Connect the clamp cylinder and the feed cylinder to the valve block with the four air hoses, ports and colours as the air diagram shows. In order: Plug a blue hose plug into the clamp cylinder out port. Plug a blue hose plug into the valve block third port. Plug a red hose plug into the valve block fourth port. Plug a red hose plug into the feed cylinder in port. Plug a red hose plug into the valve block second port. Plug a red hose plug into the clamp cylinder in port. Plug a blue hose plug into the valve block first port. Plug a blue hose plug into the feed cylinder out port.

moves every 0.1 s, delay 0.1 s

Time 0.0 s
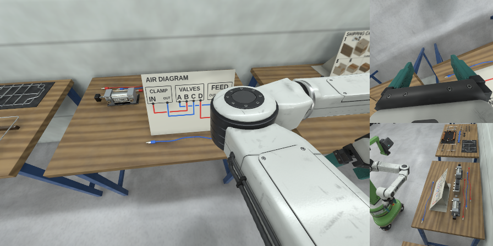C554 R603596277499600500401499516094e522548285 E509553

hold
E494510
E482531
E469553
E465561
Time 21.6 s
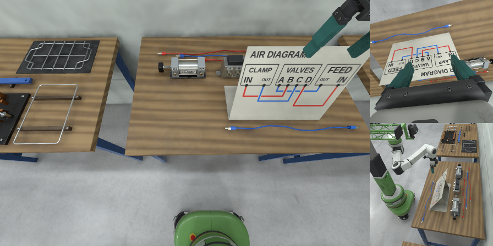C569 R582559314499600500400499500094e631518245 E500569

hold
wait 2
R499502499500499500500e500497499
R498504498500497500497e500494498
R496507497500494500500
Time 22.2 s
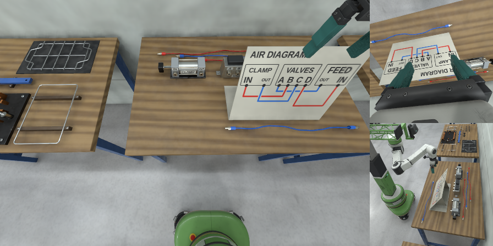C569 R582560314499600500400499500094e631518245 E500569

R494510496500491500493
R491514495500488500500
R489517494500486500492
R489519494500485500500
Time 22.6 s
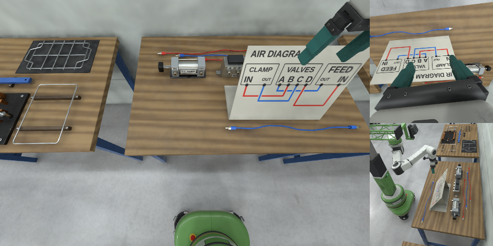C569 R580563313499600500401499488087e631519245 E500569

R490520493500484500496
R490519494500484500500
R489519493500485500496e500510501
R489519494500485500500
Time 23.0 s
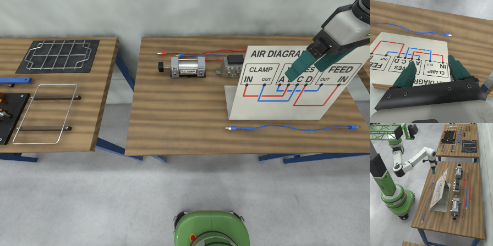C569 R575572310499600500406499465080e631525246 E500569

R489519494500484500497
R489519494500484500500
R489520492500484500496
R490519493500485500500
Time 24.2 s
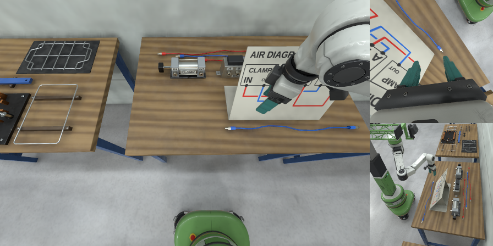C569 R562597302500600499450499414058e629540248 E500569

R488519494500485500497
R489519493500485500500
R489519494500484500497
R489519495500484500500
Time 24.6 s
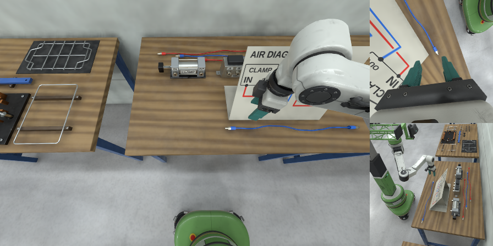C569 R557606299500600499471499404051e627545250 E500569

R489518495500485500497
R492516495500487500500
R494513496501490500500
R495509497501493500500
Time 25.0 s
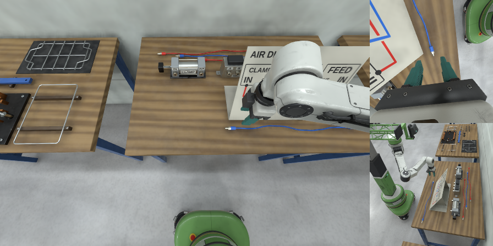C569 R553613297500600499492499400045e625548252 E500569

R496505498500496500500
hold
R500500499
hold
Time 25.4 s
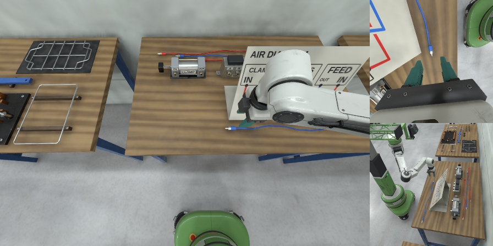C569 R551616296501600499499499400045e624550252 E500569

hold
hold
R500503500500500500503
R500507500500500500497
R501513500
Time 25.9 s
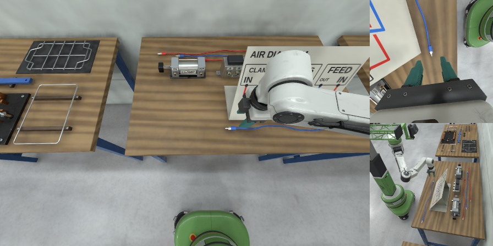C569 R551616296501600499499499400045e624550252 E500569

R502519500500499500493
R501526501
R501532501500500501497
R502535501e496516496
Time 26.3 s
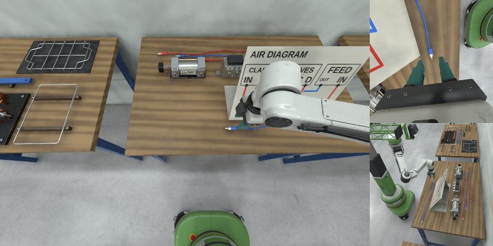C569 R552624296500600499500499400038e624554251 E500569

R502535500500500500497
R501530500
R500524500
R501516501
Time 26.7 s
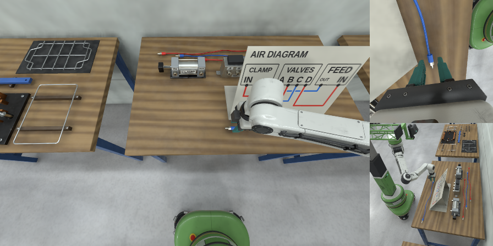C569 R552638297500600499500499400032e621561249 E500569

R501510500
R501504500
R500501500
hold
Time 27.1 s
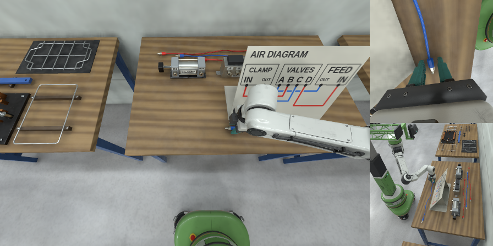C569 R553643297500600499500499400032e621563249 E500569

hold
hold
hold
R500499499
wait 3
R500501500
R499503500501500500500
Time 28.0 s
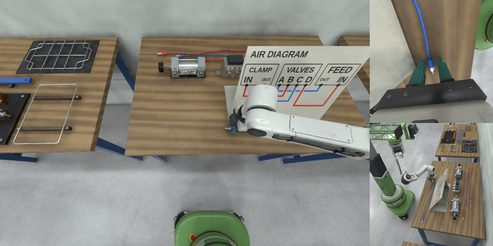C569 R553643297500600499500499400032e621563249 E500569

R499504500
R500503500
R500503500
R500503500
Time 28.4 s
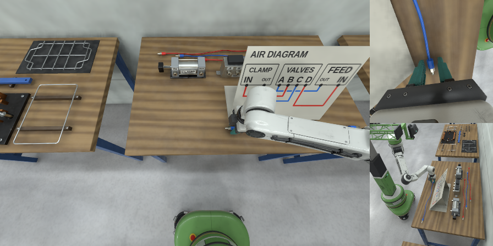C569 R553645297500600500500500400032e620564249 E500569

R500502500
R500502500
R500502500
R500502500
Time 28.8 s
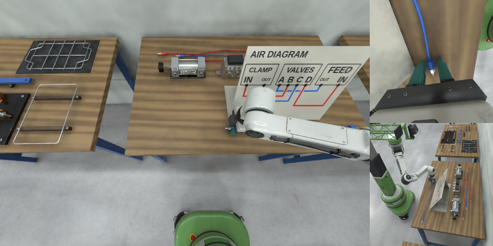C569 R553646297500600500500500400032e620565248 E500569

R500500500
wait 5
R500499499500500500468
hold
hold
hold
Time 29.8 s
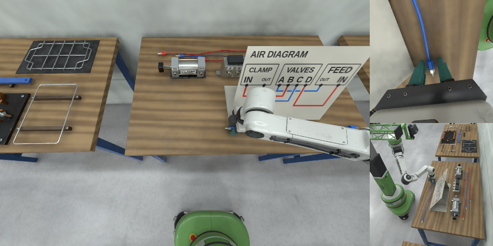C569 R553646297500600500500500400032e620565248 E500569

hold
hold
hold
hold
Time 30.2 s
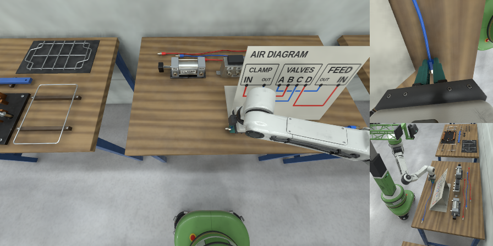C569 R553646297500600500500500400014e620565248 E500569

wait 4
R499496500
R498492501
R496485501
R494478501
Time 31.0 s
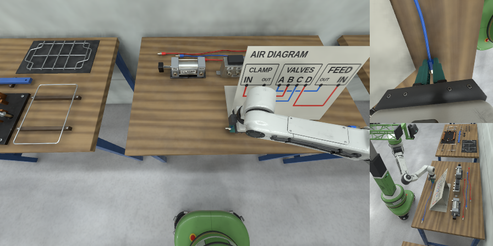C569 R552644297500600500500500400013e620564249 E500569

R492471501
R489466501500501500500
R485464501500502500500
R482464502499503500500
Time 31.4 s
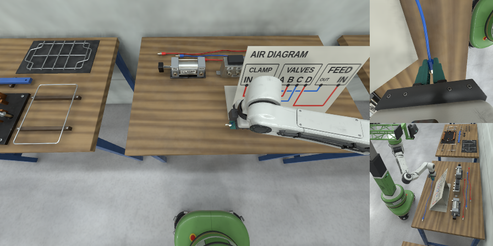C569 R549633297500600500499500400013e621560252 E500569

R479465503499504500500
R477465503500506500500
R475466503500506500500
R474468503500506500500e484487525
